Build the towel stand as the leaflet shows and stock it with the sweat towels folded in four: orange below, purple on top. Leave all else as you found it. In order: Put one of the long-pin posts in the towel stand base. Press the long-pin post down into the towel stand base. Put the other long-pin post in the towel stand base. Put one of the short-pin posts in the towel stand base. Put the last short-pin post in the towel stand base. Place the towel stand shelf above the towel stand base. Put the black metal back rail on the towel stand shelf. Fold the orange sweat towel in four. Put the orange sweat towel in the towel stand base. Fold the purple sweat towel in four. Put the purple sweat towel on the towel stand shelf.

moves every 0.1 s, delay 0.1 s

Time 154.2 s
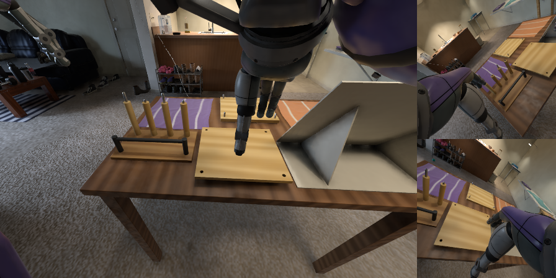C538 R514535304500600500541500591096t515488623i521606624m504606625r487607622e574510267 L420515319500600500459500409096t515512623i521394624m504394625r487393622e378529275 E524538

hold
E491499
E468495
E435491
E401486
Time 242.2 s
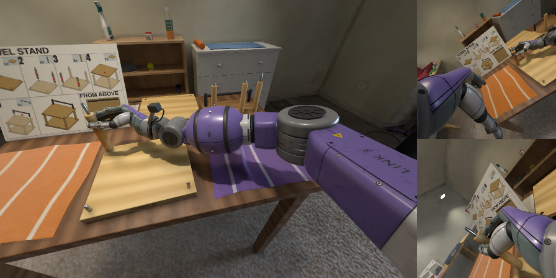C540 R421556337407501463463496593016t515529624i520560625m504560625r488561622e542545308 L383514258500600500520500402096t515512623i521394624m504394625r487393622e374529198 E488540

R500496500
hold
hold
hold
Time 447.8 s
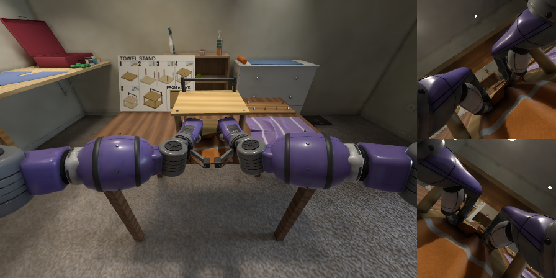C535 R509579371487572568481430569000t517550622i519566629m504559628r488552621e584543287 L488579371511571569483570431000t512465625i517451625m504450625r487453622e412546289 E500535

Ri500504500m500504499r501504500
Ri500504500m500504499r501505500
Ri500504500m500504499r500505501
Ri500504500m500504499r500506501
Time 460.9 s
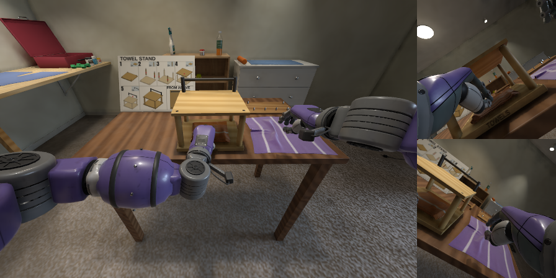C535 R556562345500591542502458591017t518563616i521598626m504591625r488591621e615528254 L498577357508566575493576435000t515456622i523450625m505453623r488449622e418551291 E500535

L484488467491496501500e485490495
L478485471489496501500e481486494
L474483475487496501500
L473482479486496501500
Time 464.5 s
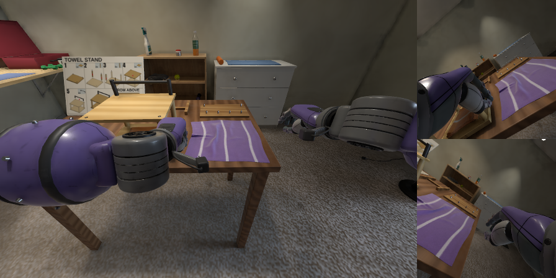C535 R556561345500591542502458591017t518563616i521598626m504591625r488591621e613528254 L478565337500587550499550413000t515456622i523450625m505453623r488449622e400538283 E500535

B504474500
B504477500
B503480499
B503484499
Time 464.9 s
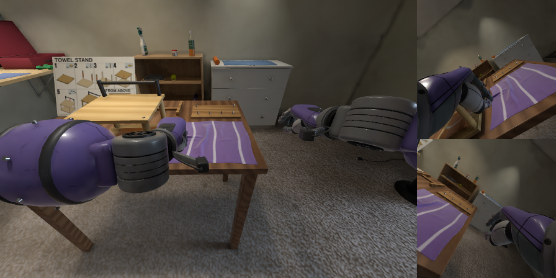C535 R556561345500591542502458591017t518563616i521598626m504591625r488591621e614528254 L478565337500587550499550413000t515456622i523450625m505453623r488449622e401538284 E500535

B502488500
B501492500
B501496500
hold
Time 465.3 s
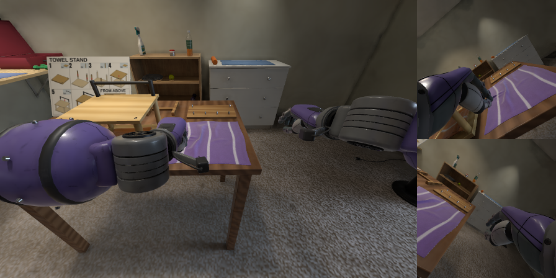C535 R557561345500591542502458591017t518563616i521598626m504591625r488591621e614528254 L478565337500587550499550413000t515456622i523450625m505453623r488449622e402538284 E500535

hold
hold
hold
hold
hold
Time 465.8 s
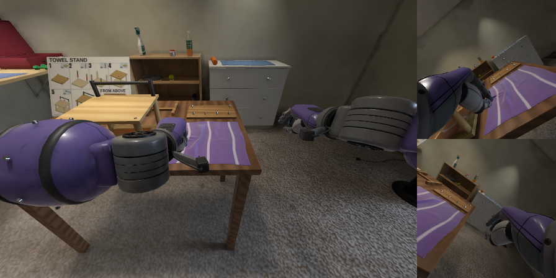C535 R557561345500591542502458591017t518563616i521598626m504591625r488591621e615528254 L478565337500587550499550413000t515456622i523450625m505453623r488449622e402538284 E500535

R492500506498500500500t498481506i500481500m500487500r500486500 L499500509497500500500t502488495i498511496m500501499
R484501513495500500500t498453508i500483500m500488500r500488500 L498500519494499500500t501498499i498501499m499492502r499492501
R476503521493499500500t498457507i500486499 L498501529491498499500t500517502i500485501m499479503r499482501
R472505525492499500500t499471502 L498503535489498499500t499528502i499473500m499474503r500478500
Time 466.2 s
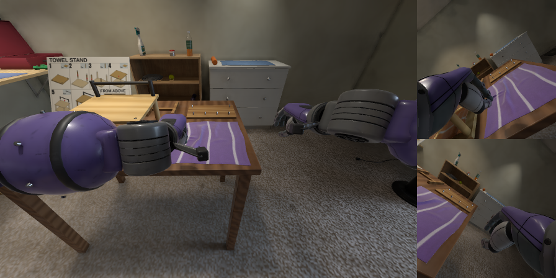C535 R552562349500593538502462593032t516533624i521582626m504580625r488580621e612527259 L477565342499589545500545411000t515457622i522448626m504449624r487444622e403537284 E500535

R469507528491499499500 L497504538488498500500t500526502i499479500m500477500r500480499e513492509
R471509528490499499500i500499500 L497505538488498500500i499485499e516492510
R473511528490499500500t500499500 L497505538488498499500t500506500m500494499e518494511
R474513528491499500500 L496508537488498499500i500497500e519497511
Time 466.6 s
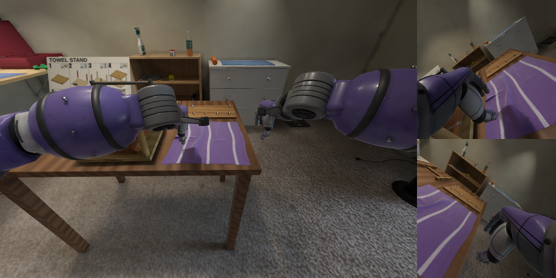C535 R540566360500597524500476597049t515515624i521579626m504579625r488579621e600525274 L477568357498596528503528404046t515484625i521423625m504423625r487422622e408535288 E500535

R475515530492499500500 L495511537489498499500e522499511
R476515533492499500500 L495513538490499499500e525500512
R479518532492499500500 L496518534490499499500
R482523529491499500500 L497523530490499500500
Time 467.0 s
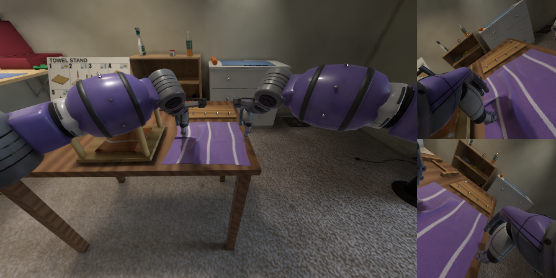C535 R529572373499599511498489599049t515515624i521579626m504579625r488579621e585524287 L475572372499599511505511401049t515485625i521421626m504421625r487421622e417534293 E500535

R488522520494499500500 L498523521493499500500
R493521511496499499500 L499522512496500500500
R498518505497500499500e489505504 L499518505498500500500
R499514503 L500513503499500500500
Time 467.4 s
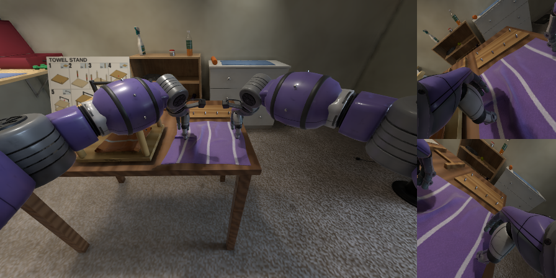C535 R525581379500600501497499600049t515515624i521579626m504579625r488579621e571529293 L474581379500600501506501400049t515485625i521421626m504421625r487421622e427537296 E500535

R500507502
R500502501 L500502500
R500500500500500500500
hold
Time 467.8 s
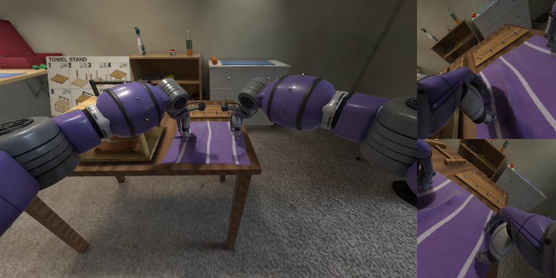C535 R525583380500600500497500600049t515515624i521579626m504579625r488579621e569530294 L474584380500600500506500400049t515485625i521421626m504421625r487421622e428538296 E500535

hold
R500504500 L500503501
R500507499501500500500 L499506501501500500500
R500508499 L500508501
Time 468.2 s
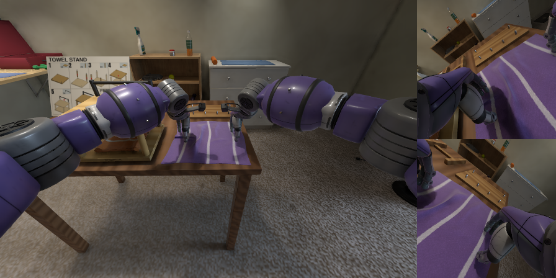C535 R525584380500600500497500600049t515515624i521579626m504579625r488579621e569530294 L474584380500600501506501400049t515485625i521421626m504421625r487421622e428538296 E500535

R501507500 L500508500
R500505500 L500506500
R500504500 L499505500
hold
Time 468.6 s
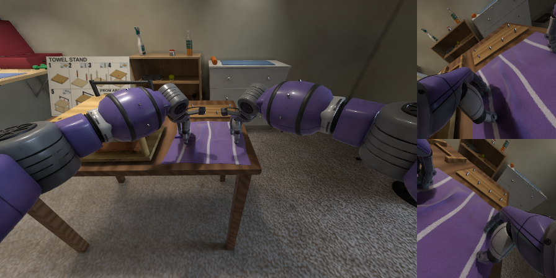C535 R525587380500600501497499600048t515515624i521579626m504579625r488579621e570532294 L474587380500600501506501400049t515485625i521421626m504421625r487421622e428540296 E500535

R500503501
hold
hold
Rt500502501i500497500m500497500r500497500 Lt499497500i500503500m500503500r500503500
Rt500505500i500495500m500495500r500495500 Lt500494500i500505500m500505500r500505500
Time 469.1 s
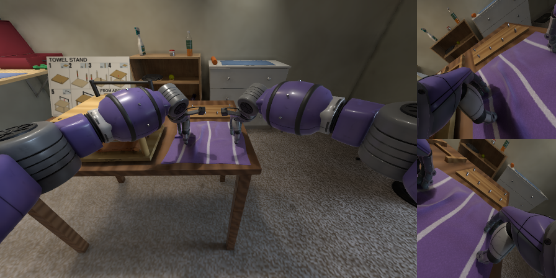C535 R525587380500600501497499600049t515515624i521579626m504578625r488579621e569532294 L474587380500600501506501400049t515485624i521422626m504421625r487421622e428540296 E500535

Ri500495500m500495500 Li500505500m500505500r500505500
Ri500494500m500495500r500495500 L499504500i500506500m500505500r500505500
Rt501504500i500494500m500495500r500495500 Lt500495500i500506500m500505500r500505500
Rt501504500i500494500m500495500r499495500 Lt500495500i500506500m500505500r500505500
